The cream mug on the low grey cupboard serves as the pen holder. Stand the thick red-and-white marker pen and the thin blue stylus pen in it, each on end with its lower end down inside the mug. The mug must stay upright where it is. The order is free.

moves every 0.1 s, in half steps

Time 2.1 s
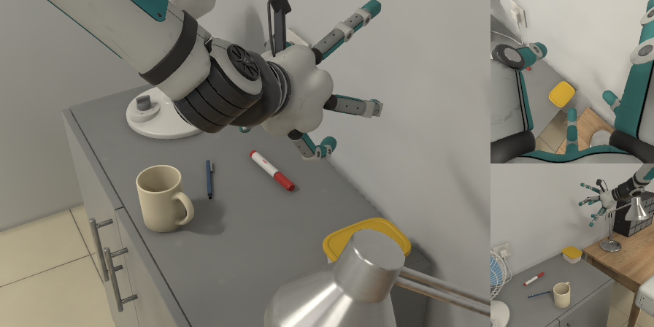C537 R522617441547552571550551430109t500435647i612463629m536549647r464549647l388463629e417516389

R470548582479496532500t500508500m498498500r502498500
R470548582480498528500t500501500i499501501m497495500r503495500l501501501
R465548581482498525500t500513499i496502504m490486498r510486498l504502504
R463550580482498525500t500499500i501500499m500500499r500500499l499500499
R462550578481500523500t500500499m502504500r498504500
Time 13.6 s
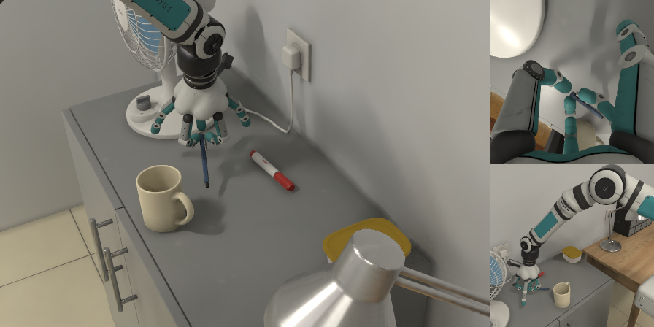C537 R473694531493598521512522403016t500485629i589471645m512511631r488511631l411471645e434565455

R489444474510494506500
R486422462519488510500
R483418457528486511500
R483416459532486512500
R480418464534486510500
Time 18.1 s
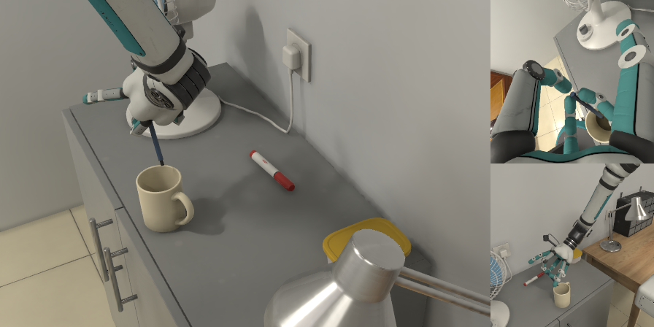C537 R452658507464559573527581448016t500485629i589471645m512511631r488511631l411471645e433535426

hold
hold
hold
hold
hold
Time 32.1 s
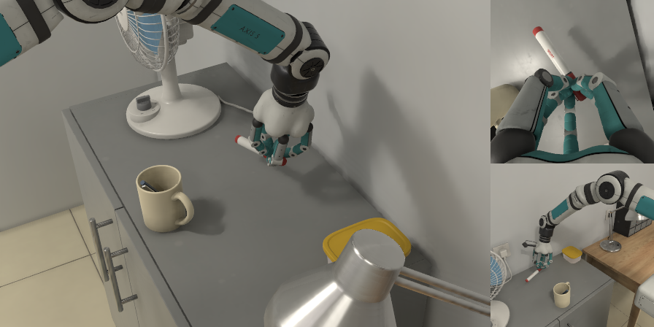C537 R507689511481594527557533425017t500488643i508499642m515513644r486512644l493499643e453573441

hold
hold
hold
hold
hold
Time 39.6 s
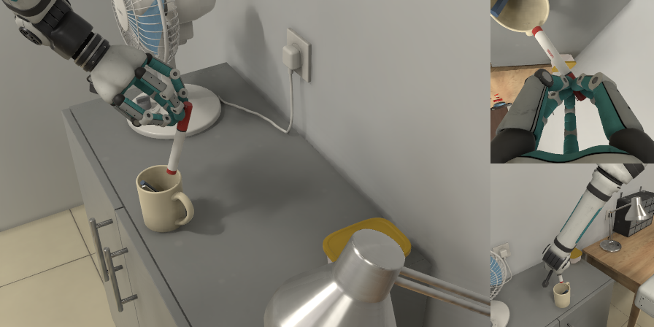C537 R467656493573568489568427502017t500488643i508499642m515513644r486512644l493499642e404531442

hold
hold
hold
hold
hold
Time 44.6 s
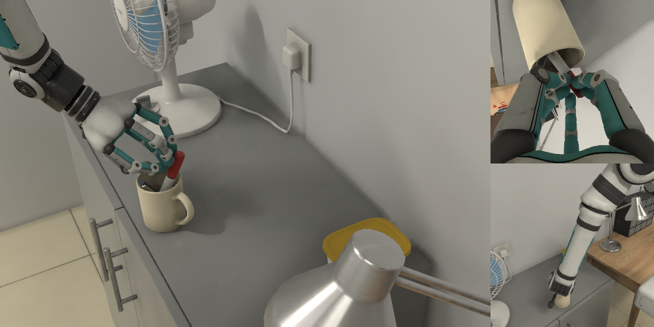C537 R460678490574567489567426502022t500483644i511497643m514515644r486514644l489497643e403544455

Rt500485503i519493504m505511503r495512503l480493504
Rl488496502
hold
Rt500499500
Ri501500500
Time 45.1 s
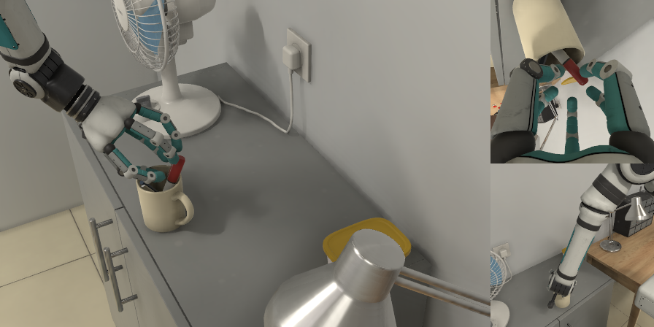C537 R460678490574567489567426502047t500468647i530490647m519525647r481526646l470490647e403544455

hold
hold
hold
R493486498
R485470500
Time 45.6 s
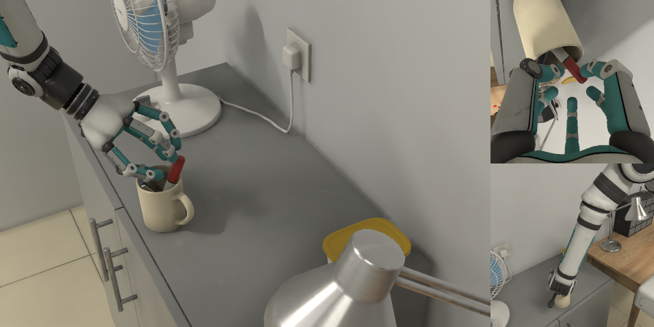C537 R459676491574567489567426502048t500468647i530490647m519525647r481526646l470490647e403543454

R478452502
R474442503501500502500t500498500i501500500m501502500r499501500l498499500
R471436501501500512500t500495500i505499500m503505500r497504500l495498500
R471434501504500522500t500492500i508497500m505507500r495507500l492497500
R473434501506500530500t500490500i510497500m506508500r494509500l490497500
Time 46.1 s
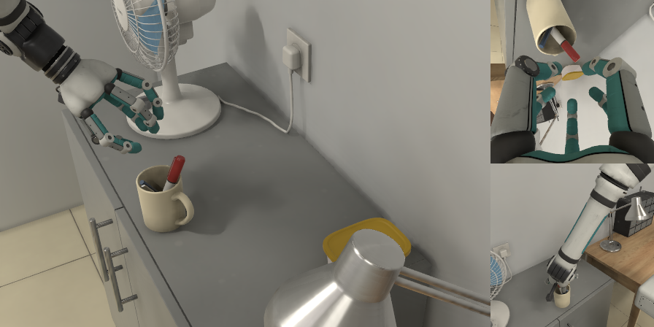C537 R453663492568573490573432502057t500463647i534489647m521529647r479529647l465489647e399531443

R475440500505500534500t500489500i511496500m507509500r493509500l489497500
R480446501504502532500m505507500r495507500l492497500
R482454503503502528500
R486464502504500522500
R490474501502500516500
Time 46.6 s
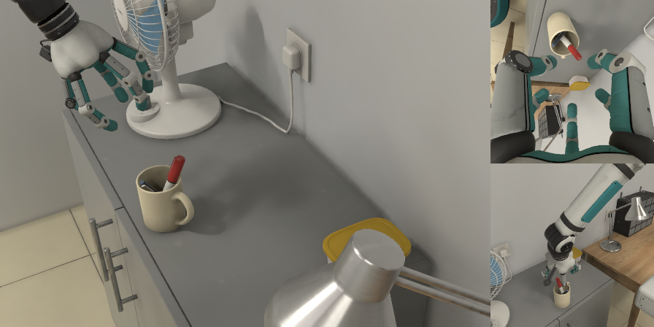C537 R446650493546589494589454499080t500452647i545485647m528539647r472539647l455485647e398522428

R493486498
hold
hold
hold
hold
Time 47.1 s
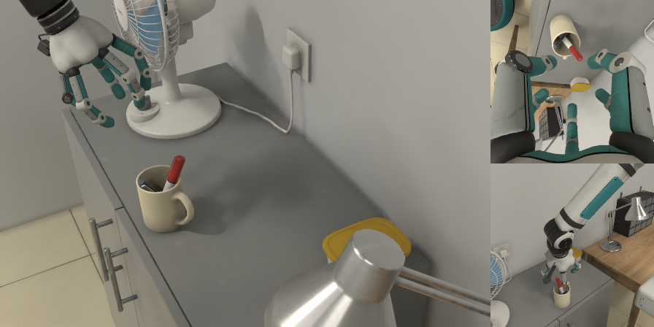C537 R446649493544590493590456499080t500452647i545485647m528539647r472539647l455485647e398521427

hold
hold
hold
hold
hold
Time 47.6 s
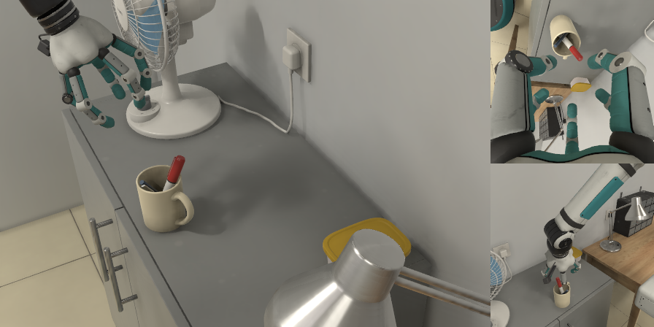C537 R446649493544590493590456499080t500452647i545485647m528539647r472539647l455485647e398521427

hold
hold
hold
hold
hold
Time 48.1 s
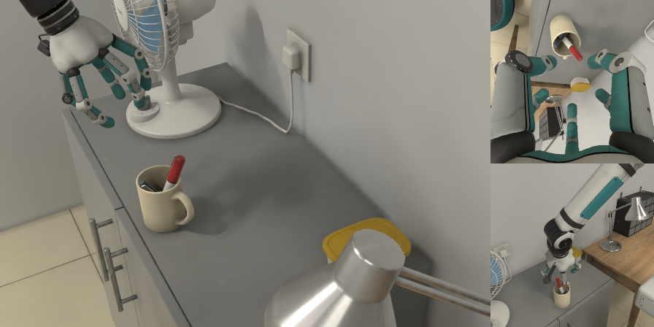C537 R446649493544590493590456499080t500452647i545485647m528539647r472539647l455485647e398521427

done
